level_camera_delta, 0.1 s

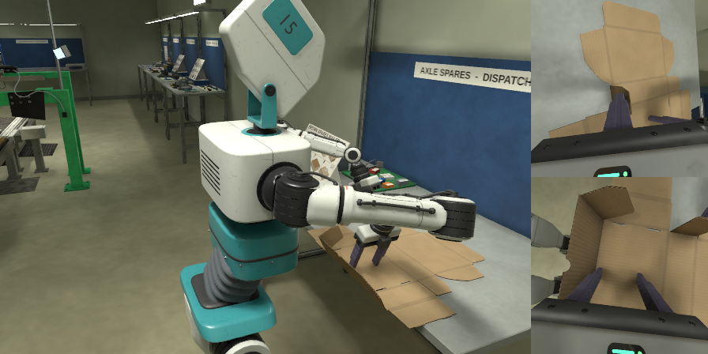R 316 682 1084, -13 94 32, 93 0 38, 80. L 405 631 1270, 33 87 -36, 33 -47 -82, 0. Base. Camera 700, 0 34 94, 100 0 0

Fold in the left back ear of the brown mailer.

R499510497499500500501 L512504475514502511500 B500500500
